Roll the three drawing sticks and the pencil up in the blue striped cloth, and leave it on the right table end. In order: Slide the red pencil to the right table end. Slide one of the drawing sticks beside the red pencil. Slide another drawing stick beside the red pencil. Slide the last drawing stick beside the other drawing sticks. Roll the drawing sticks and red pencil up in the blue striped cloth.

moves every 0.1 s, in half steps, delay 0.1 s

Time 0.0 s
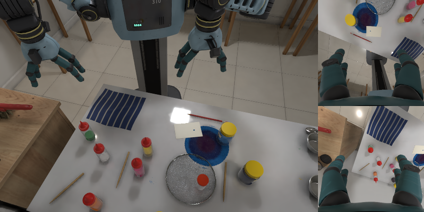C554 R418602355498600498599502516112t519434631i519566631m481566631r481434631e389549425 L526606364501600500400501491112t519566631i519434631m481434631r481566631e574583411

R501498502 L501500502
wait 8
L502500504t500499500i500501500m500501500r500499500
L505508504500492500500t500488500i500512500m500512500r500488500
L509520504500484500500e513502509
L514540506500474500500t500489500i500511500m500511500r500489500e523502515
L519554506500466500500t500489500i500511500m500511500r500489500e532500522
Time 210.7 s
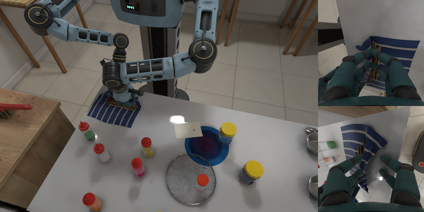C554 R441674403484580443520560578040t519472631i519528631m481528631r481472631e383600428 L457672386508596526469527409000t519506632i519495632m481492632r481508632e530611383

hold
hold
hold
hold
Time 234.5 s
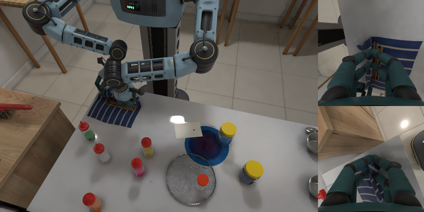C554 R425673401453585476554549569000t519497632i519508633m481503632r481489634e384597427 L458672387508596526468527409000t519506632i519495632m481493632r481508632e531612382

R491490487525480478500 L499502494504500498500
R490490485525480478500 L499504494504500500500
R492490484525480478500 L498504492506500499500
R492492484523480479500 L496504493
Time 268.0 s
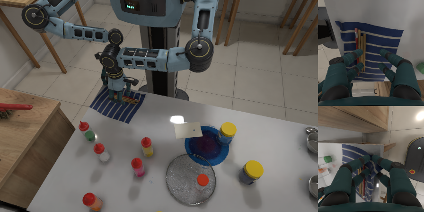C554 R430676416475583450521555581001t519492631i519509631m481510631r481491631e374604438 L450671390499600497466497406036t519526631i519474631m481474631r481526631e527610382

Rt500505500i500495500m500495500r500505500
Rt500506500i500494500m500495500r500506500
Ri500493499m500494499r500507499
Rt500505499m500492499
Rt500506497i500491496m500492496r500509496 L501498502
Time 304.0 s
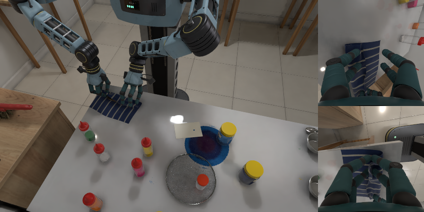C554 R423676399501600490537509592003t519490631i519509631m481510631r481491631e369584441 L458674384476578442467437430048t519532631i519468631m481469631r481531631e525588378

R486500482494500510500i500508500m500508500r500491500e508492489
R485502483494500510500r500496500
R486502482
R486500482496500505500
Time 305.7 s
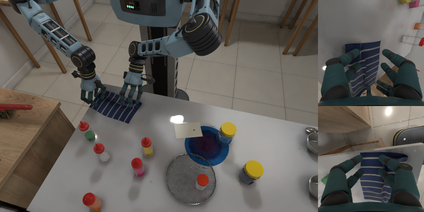C554 R417676390493599485541517589037t519473631i519526631m481526631r481474631e370583439 L459673384477580445466440427049t519533631i519468631m481467631r481533631e527588378

R515492481500542500500 L514486479529498492500
R515490481500544500500e521500476 L514484479531498491500e539468498
R514490479500546500500e521500476 L514482479532498493500e536470500
R513490478499546498500 L512482480532496493500
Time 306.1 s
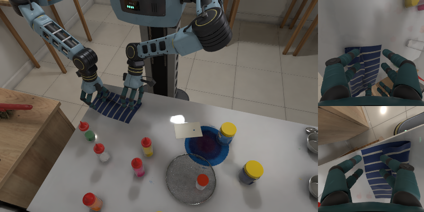C554 R419674386490599488564516575040t519472631i519528631m481528631r481472631e374583434 L462671380483590461464457417050t519533631i519467631m481467631r481533631e535582377

R514494479497546499500 L512484480532496493500
R515496481496544497500 L510488479532498493500
R518498482495544494500 L509492482532498493500
R518500482495544494500 L503496485533498494500
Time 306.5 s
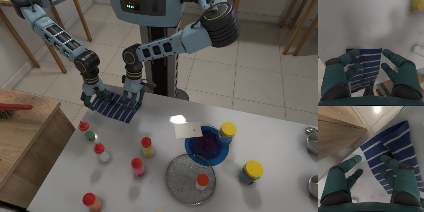C554 R421673383488599489580516558040t519472631i519528631m481528631r481472631e376584432 L463669378487596476464473411050t519533631i519467631m481467631r481533631e538580377

R516500483494544492500 L503500487534498496500
R516500483492544493500 L499500489535498498500
R516500483492544493500e511506490 L500502487535496498500
R516500483494544492500e512506489 L500502487532496497500
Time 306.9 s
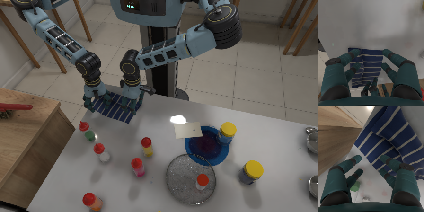C554 R424674381489599488593514535040t519472631i519528631m481528631r481472631e378586430 L463669376490599496464492407050t519533631i519467631m481467631r481533631e540581377

R518500482494544492500e512506489 L501504488532496497500
R518502482494544492500 L499504489532498497500
R518502482495544494500 L501504488532498497500
R516502483495544494500 L501502488532498497500
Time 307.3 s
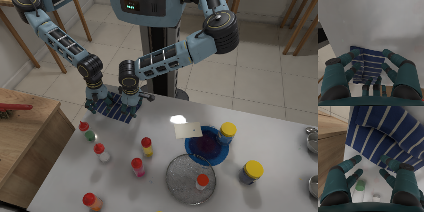C554 R426674378490599488599511509040t519472631i519528631m481528631r481472631e380587429 L463669374493599515466511407050t519533631i519467631m481467631r481533631e540586377

R518500482495544494500 L501504488532496497500
R518500482492544493500 L501504488532496497500
R516502483492544493500 L501504488534496496500
R514506484492542493500 L498502487532496497500
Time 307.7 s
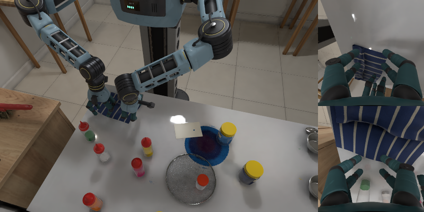C554 R429675375491599487598507483040t519472631i519528631m481528631r481472631e382589427 L463670372494594533468530410050t519533631i519467631m481467631r481533631e537591377

R512512487495534494500 L498504487532496497500
R512516492495522496500 L499504489532498497500
R506518495 L501504493528498497500
R504516500 L502502495521498498500
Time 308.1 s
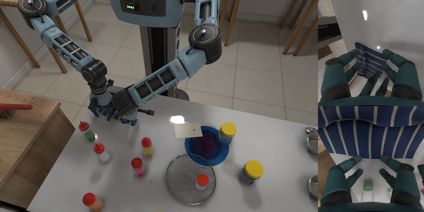C554 R432677373491599486594503465040t519472631i519528631m481528631r481472631e384591426 L463670370496586551471547417050t519533631i519467631m481467631r481533631e531596378

R501510502500502500500
R501504502
L501500502
L501500502500500500500
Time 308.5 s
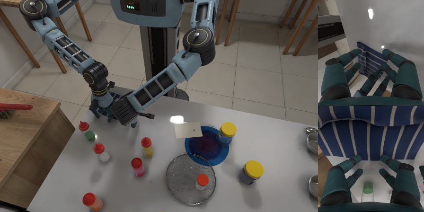C554 R432679373491599486593503464040t519472631i519528631m481528631r481472631e385593425 L463670370496582557472554420050t519533631i519467631m481467631r481533631e527599379

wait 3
R500500504
R500502504
R501504506
R501506506
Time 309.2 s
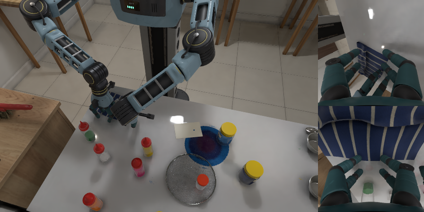C554 R432679373491599486593503464040t519472631i519528631m481528631r481472631e385593425 L463670370496582557472554421050t519533631i519467631m481467631r481533631e526599379

hold
hold
hold
hold
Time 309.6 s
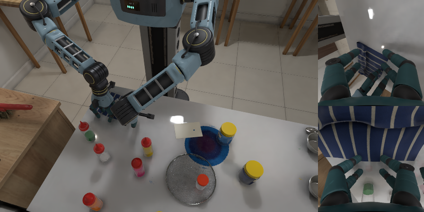C554 R432679373491599486593503464040t519472631i519528631m481528631r481472631e385593425 L463670370496582557472554420050t519533631i519467631m481467631r481533631e526599379

Rt500505500i500495500m500495500r500505500
hold
Rr500505500
Rt500505500i500495500m500495500r500505500
Rt500505500i500495500m500496500r500505500
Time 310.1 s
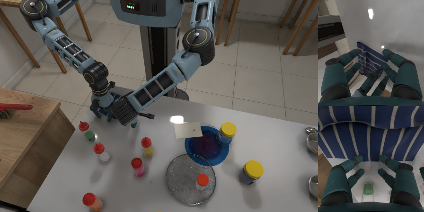C554 R432679373491599486593503464032t519476631i519525631m481524631r481476631e385593425 L463670370496582557472554420050t519533631i519467631m481467631r481533631e526599379

Rm500496500r500505500
Rt500505500i500495500m500496500r500505500
Rt500505500i500496500m500496500r500505500
Ri500496500m500496500r500505500
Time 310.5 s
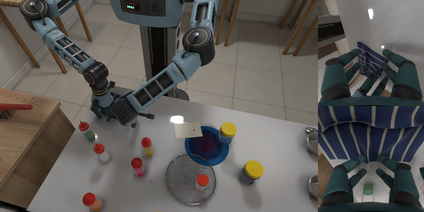C554 R432679373491599486593503464023t519481631i519520631m481520631r481482631e385593425 L463670370496582557472554420050t519533631i519467631m481467631r481533631e526599379

Rt500504500i500496500m500496500r500505500
Rt500504500i500496500m500496500r500505500
Rt500504500i500496500m500496500r500505500
Rt500504500i500496500m500496500r500505500
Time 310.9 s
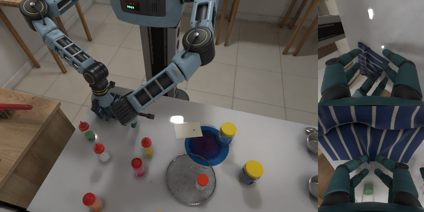C554 R432679373491599486593503464014t519486631i519516631m481515631r481487631e385593425 L463670370496582557472554420050t519533631i519467631m481467631r481533631e526599379

Rt500504500i500496500m500496500r500505499
Rt500504501i500496501m500496501r500505500
Rt500504500i500502500m500501500r500505500
Rt500504500r500504500
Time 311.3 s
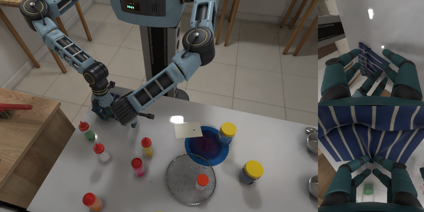C554 R432679373491599486593503464005t519491631i519512631m481511631r481493631e385593425 L463670370496582557472554420050t519533631i519467631m481467631r481533631e526599379

Rt500505500i500503500r500505500
Rr500505500
Rt500504500
Rt500501500i500499500m500498500r500502499
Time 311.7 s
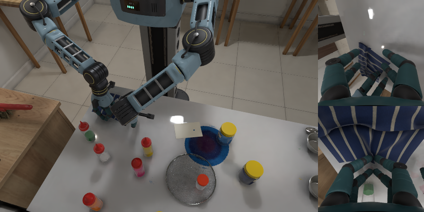C554 R432679374491599486593503464001t519497631i519514631m481513631r481498631e385593425 L463670370496582557472554420050t519533631i519467631m481467631r481533631e526599379

Rt500503498i500493498m500492497r500507496
Rt500506497i500488496m500487495r500511494
Rt500507496i500487495m500486494r500512493
Rm500487495r500511494
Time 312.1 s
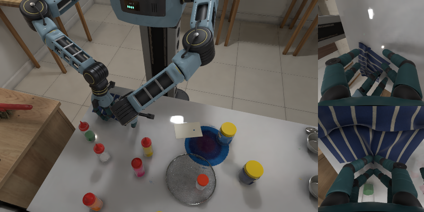C554 R432679373491599486593503464000t519497630i519513630m481512631r481500631e385593425 L463670370496582557472554420050t519533631i519467631m481467631r481533631e526599379

hold
R501498502497500499500 L496500502
R500492504495498496500 L492500502
R501484506492498493500e477512521 L487500505
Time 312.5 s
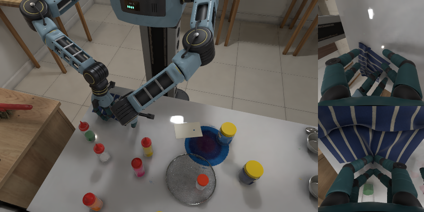C554 R432679374492599485593503464000t519497630i519513630m481511631r481500631e384593426 L463670370496582557472554421050t519533631i519467631m481467631r481533631e525599380

R500476509488496490500t500506497i500490496m500490496r500509495e466524531 L483502506
R499474512485496488500t500504499i500494498m500494498r500506497e458530542 L480502508
R497474513482496487500r500505498e457528547 L478504509
R497476513479496486500t500504498i500493498m500493497r500507497e456522550 L477502507
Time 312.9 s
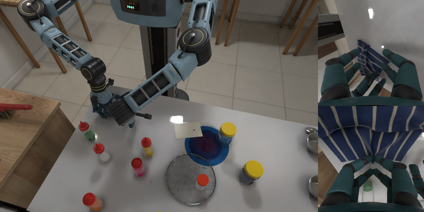C554 R432676375498598478594495466000t519497631i519513630m481511631r481499631e377597432 L460671370496582557472554421050t519533631i519467631m481467631r481533631e522600380

R497476513478494484500t500503498i500494498m500494497r500506497e458520550 L478504509499502498500
R497478513478494484500i500495498m500494498r500505497e459518552 L478504509
R498476514478494484500t500503499e464514552 L478504509
R499478516478494484500t500504499i500495498r500506497e466512551 L480504508499500498500
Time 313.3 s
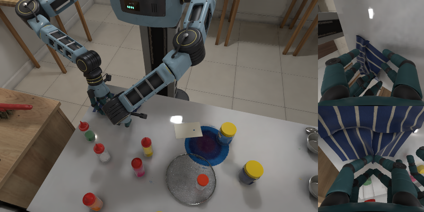C554 R432673376506595468594484470000t519497630i519513631m481511631r481499631e372599439 L456671371497582557472554421050t519533631i519467631m481467631r481533631e518601382

R500478518479492486500t500503499r500505498e468508552 L480504508
R499478521479492486500 L480506508499502498500
R501478520479492486500 L480504510
R500480518481494489500 L484504508497502499500
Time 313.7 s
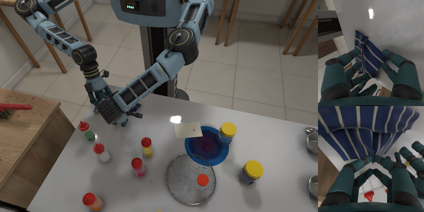C554 R432669378515589457593473476000t519497631i519513630m481511631r481499631e367601448 L452672372498582557472554421050t519533631i519467631m481467631r481533631e513602384

R500484513487496491500e485510537 L486502507
R502490508491496496500
hold
hold
